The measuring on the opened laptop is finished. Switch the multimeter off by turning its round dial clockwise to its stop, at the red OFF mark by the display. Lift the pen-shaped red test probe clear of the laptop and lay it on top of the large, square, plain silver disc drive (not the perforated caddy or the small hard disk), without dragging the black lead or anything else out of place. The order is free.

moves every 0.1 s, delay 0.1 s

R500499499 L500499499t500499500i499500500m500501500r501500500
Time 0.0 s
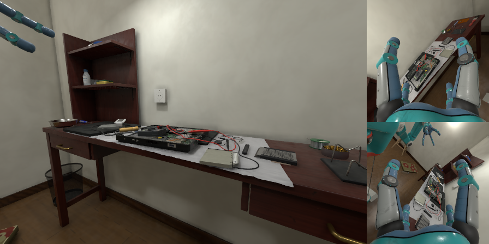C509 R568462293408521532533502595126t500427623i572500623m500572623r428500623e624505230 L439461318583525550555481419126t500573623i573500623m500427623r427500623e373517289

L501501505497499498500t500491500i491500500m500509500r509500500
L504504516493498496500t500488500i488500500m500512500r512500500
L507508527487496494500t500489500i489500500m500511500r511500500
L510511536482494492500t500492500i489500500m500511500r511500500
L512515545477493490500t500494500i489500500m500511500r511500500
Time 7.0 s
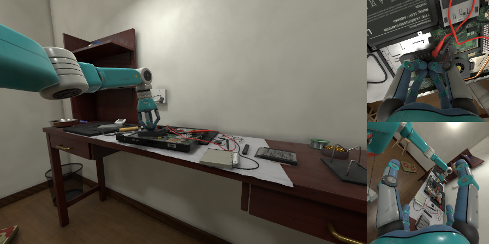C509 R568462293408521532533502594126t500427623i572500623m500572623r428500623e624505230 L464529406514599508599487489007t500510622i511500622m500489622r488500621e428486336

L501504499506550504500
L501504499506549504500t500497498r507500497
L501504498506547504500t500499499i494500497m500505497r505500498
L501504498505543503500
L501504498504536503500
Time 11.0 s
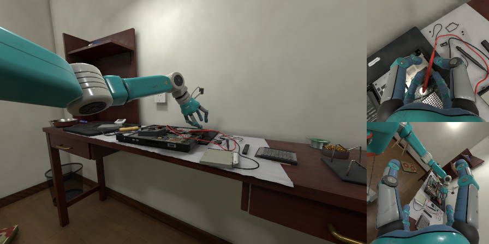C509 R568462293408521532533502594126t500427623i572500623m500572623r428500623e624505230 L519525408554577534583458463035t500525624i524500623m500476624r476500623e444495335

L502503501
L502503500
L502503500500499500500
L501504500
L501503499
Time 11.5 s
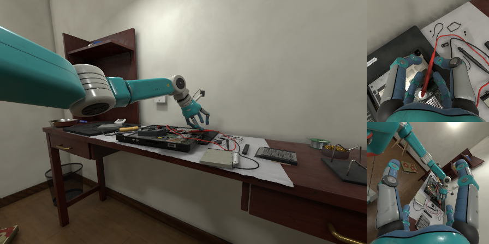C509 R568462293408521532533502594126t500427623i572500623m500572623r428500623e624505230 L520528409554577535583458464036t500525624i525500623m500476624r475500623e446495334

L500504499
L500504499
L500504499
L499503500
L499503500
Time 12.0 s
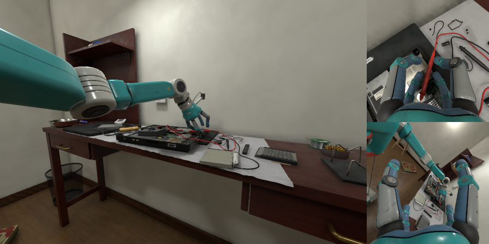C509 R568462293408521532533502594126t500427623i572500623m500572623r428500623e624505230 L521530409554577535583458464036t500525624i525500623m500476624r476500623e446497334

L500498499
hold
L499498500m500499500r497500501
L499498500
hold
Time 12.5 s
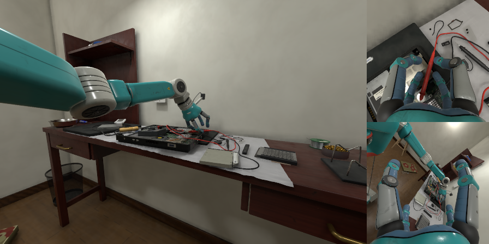C509 R568462293408521532533502594126t500427623i572500623m500572623r428500623e624505230 L520530409554577535583458464036t500525624i525500623m500475623r476500623e446496334

hold
L500500499t500495500i496500500m500504500r502500501
L500501499t500494500i495500500m500506500r504500501
L499502499t500493499i495500500r505500500
L499502500t500494500i494500500m500506500r505500500
L499502500t500494500i494500500m500506500r505500500
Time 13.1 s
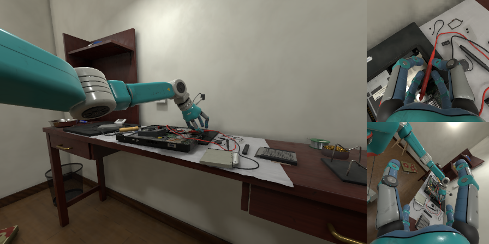C509 R568462293408521532533502594126t500427623i572500623m500572623r428500623e624505230 L520531409554577535583458464023t500518623i519500623m500481623r482500623e446497334

L500502500t500495500i494500500m500506500
Lt500494500i494500500m500506500r504500501
L500501499t500494500i494500500m500506500r498500501
Lt500494499i494500499m500506499
Lt500494499i494500499m500507499
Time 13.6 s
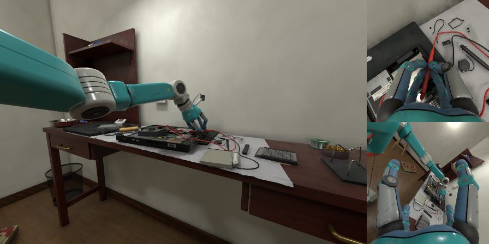C509 R568462293408521532533502594126t500427623i572500623m500572623r428500623e624505230 L520532409554577535583458464009t500509623i511500624m500487624r486500623e446497334

Lt500495500i494500500m500508499
Lt500496500i495500500
Li494500499m500509498
Lt500497498i495500497m500508496r503500499
Lt500494496i490500494m500513493r508500497
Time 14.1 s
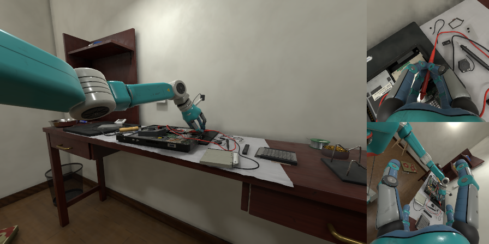C509 R568462293408521532533502594126t500427623i572500623m500572623r428500623e624505230 L520531409554576535583458464003t500506624i508500625m500489626r485500623e446497334

Lt500492495i488500492m500514491r510500495
L500500499i489500493
L500495500t500494497i491500495m500511494r508500497
L500487498
L501477492
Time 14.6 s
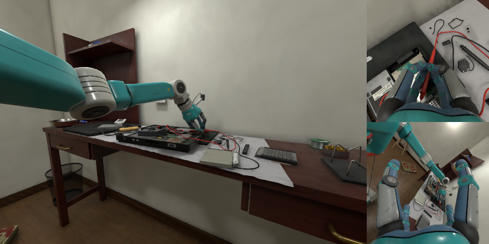C509 R568462293408521531533502594126t500427623i572500623m500572623r428500623e624505230 L520530409554577535583458464000t500505623i507500623m500491624r485500623e446496334

L501472484500499499500t500497498i494500497m500507496r506500497
L502475470499497499500r505500497
L504481457499496499500m500506497
L505489450500496499500t500496498i493500496m500507496r507500497
L505497448500495499500t500495498i492500496m500508496r508500497
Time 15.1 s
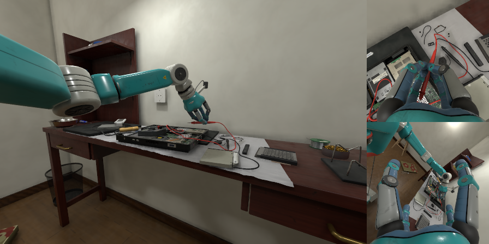C509 R568462293408521531533502595126t500427623i572500623m500572623r428500623e624505230 L522519391553576538585457469000t500505623i508500624m500492623r484500623e434496335

L505502448499494499500t500494497i491500495m500509495r509500496
L505505448499495499500i490500494m500510494r510500495e492514496
L505509449499496499500i491500495m500509496r509500496e496517495
L505513452499496499500t500497498i494500497m500506497r506500498
L504516460499497499500t500496498i493500497m500507497
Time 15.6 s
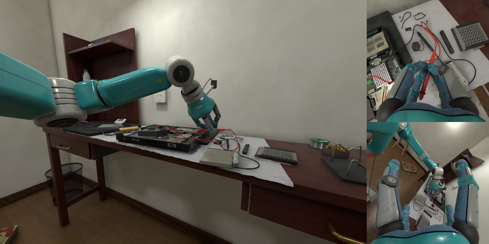C509 R568462293408521531533502595126t500427623i572500623m500572623r428500623e624505230 L525523364550575543587455478000t500504623i508500623m500492623r485500623e429504332

L503517470t500497498i494500497m500506497
L502514479500499500500r506500497
L501510486
L500504493
L500500497
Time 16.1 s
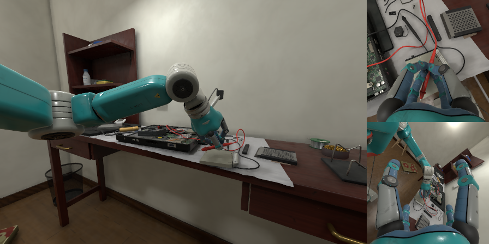C509 R568462293408521532533502594126t500427623i572500623m500572623r428500623e624505230 L526531354549575544587455480000t500505623i508500624m500492623r484500623e430509330

hold
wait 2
L500500500
L500502500
L499504500
L499503500
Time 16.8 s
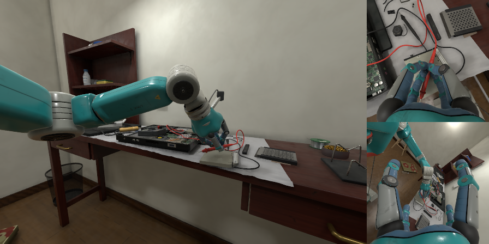C509 R568462293408521532533502594126t500427623i572500623m500572623r428500623e624505230 L526532354549575544587455480000t500505623i508500624m500492623r484500623e430510330

L500503500
L500503499
L500503499
L500503499
L500503499
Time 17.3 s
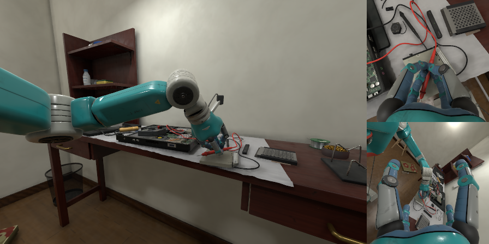C509 R568462293408521532533502594126t500427623i572500623m500572623r428500623e624505230 L526534354549575544587455480000t500505623i508500624m500492623r484500623e429511329

L500503499
L499503500
L499503500t500496498i492500496m500507496r507500497
L500497499
Lr507500497
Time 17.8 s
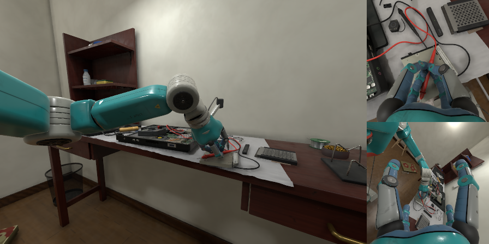C509 R568462293408521532533502594126t500427623i572500623m500572623r428500623e624505230 L526536354549575544587455480000t500505623i508500624m500492623r485500623e429512329

hold
hold
hold
Lt500497498i494500497m500506497r506500498
L500501500
L500503500
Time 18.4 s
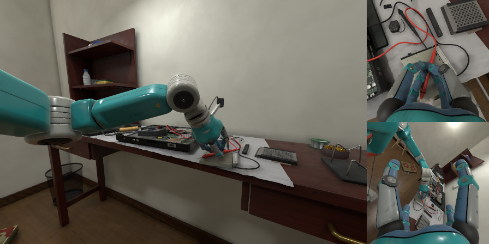C509 R568462293408521532533502594126t500427623i572500623m500572623r428500623e624505230 L526536354549575544587455480000t500505623i508500624m500492623r484500624e429512329

L499503499t500496498i493500496r506500497
L499498499i492500496m500507496r507500497
hold
hold
hold
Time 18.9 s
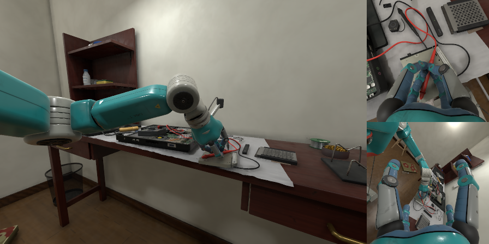C509 R568462293408521532533502594126t500427623i572500623m500572623r428500623e624505230 L526536354549575544587455480000t500505623i508500624m500492623r485500623e429512329

Lt500496498
hold
Lt500497498i493500496m500506497r506500497
Lt500504499i500500498m500499498r502500498
L500497499t500512500i509500499m500491499r497500499
L500496499t500515501i512500500m500488500r495500500
L500494500m500488501
L499493500m500493501
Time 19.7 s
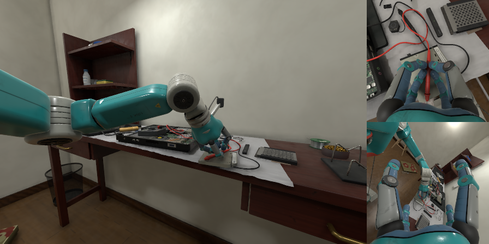C509 R568462293408521532533502594126t500427623i572500623m500572623r428500623e624505230 L526535354549575544587455480019t500517623i516500623m500484622r482500623e430511329

L499491500t500502500
L500487499
L499483498
L497477497
L493472494
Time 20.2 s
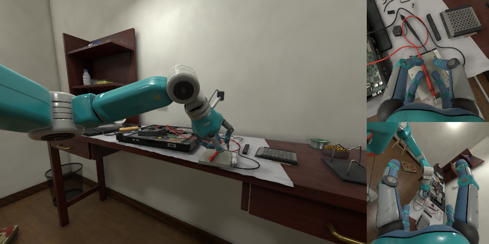C509 R568462293408521532533502594126t500427623i572500623m500572623r428500623e624505230 L526529353549575544587455480028t500520623i520500623m500479623r480500623e430508331

L488469490
L485469487
L485472486
L487477488
L489483491
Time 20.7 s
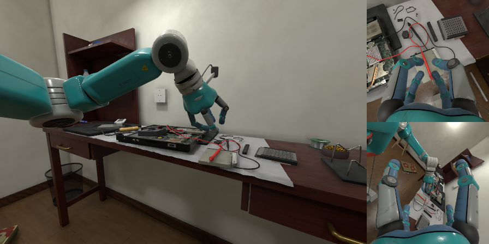C509 R568462293408521532533502594126t500427623i572500623m500572623r428500623e624505230 L519513347550575544587455479028t500520623i520500623m500479623r480500623e426500333

L493488494
L497494497
hold
hold
hold
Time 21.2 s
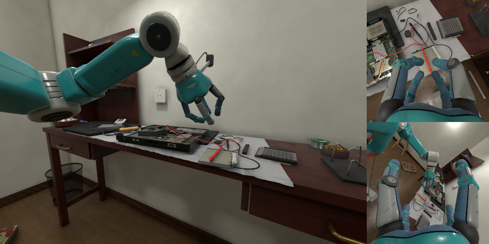C509 R568462293408521532533502594126t500427623i572500623m500572623r428500623e624505230 L517510345549575544587455480028t500520623i520500623m500479623r480500623e425499333

hold
hold
hold
hold
hold
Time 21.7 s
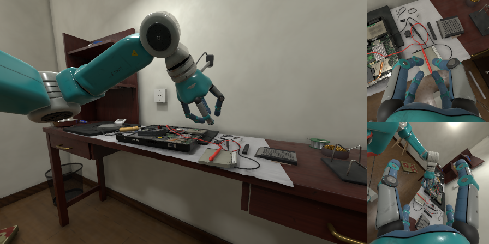C509 R568462293408521532533502594126t500427623i572500623m500572623r428500623e624505230 L517510345549575544587455480028t500520623i520500623m500479623r480500623e425499333

hold
hold
hold
hold
hold
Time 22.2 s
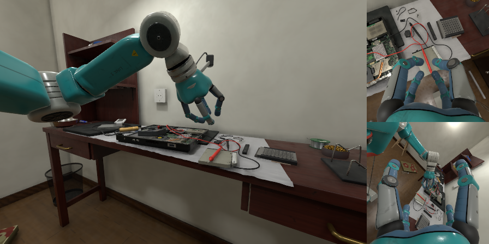C509 R568462293408521532533502594126t500427623i572500623m500572623r428500623e624505230 L517510345549575544587455480028t500520623i520500623m500479623r480500623e425499333

done
